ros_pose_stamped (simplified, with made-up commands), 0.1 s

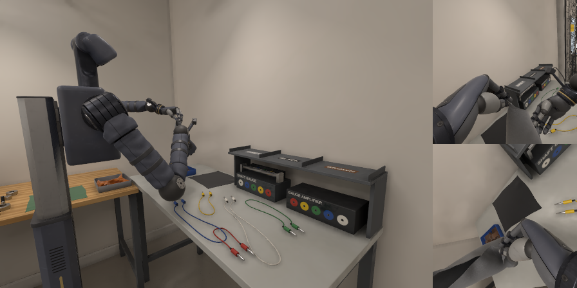R 499 81 242, 12 97 -20, 67 -23 -71, 0, tips 14 39 125, 21 50 125, 4 50 126, -13 47 122, -27 49 109. L 506 166 391, 14 -63 -76, -78 41 -48, 0, tips 14 -47 124, 24 -50 126, 4 -49 126, -12 -47 122, -28 -49 109. Base. Camera -33 -955 432, 58 80 -15, 81 -59 -2
right_pose: {position: {x: 0.4991, y: 0.0811, z: 0.2416}, orientation: {x: -0.735, y: -0.244, z: -0.272, w: 0.572}}
right_gripper: {position: 0.0000}
right_thumb: {thumb_x: 0.0137, thumb_y: 0.0389, thumb_z: 0.1251}
right_index: {index_x: 0.0208, index_y: 0.0498, index_z: 0.1255}
right_middle: {middle_x: 0.0043, middle_y: 0.0498, middle_z: 0.1261}
right_ring: {ring_x: -0.0127, ring_y: 0.0471, ring_z: 0.1221}
right_little: {little_x: -0.0272, little_y: 0.0490, little_z: 0.1094}
left_pose: {position: {x: 0.5064, y: 0.1662, z: 0.3907}, orientation: {x: 0.430, y: -0.834, z: 0.333, w: 0.089}}
left_gripper: {position: 0.0000}
left_thumb: {thumb_x: 0.0138, thumb_y: -0.0473, thumb_z: 0.1242}
left_index: {index_x: 0.0238, index_y: -0.0504, index_z: 0.1257}
left_middle: {middle_x: 0.0040, middle_y: -0.0489, middle_z: 0.1256}
left_ring: {ring_x: -0.0125, ring_y: -0.0470, ring_z: 0.1218}
left_little: {little_x: -0.0278, little_y: -0.0485, little_z: 0.1090}
base: {forward: 0.0000, left: 0.0000, turn_left: 0.000}

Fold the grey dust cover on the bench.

right_pose: {position: {x: 0.5000, y: 0.0744, z: 0.2432}, orientation: {x: -0.736, y: -0.288, z: -0.271, w: 0.549}}
right_thumb: {thumb_x: 0.0171, thumb_y: 0.0596, thumb_z: 0.1172}
right_index: {index_x: 0.0196, index_y: 0.0387, index_z: 0.1208}
right_middle: {middle_x: 0.0047, middle_y: 0.0435, middle_z: 0.1228}
right_ring: {ring_x: -0.0126, ring_y: 0.0471, ring_z: 0.1221}
right_little: {little_x: -0.0275, little_y: 0.0492, little_z: 0.1093}
left_pose: {position: {x: 0.5044, y: 0.1710, z: 0.3876}, orientation: {x: 0.441, y: -0.831, z: 0.325, w: 0.093}}
left_thumb: {thumb_x: 0.0170, thumb_y: -0.0647, thumb_z: 0.1172}
left_index: {index_x: 0.0203, index_y: -0.0378, index_z: 0.1211}
left_middle: {middle_x: 0.0049, middle_y: -0.0437, middle_z: 0.1230}
left_ring: {ring_x: -0.0125, ring_y: -0.0475, ring_z: 0.1218}
base: {forward: 0.0002, left: 0.0000, turn_left: 0.000}
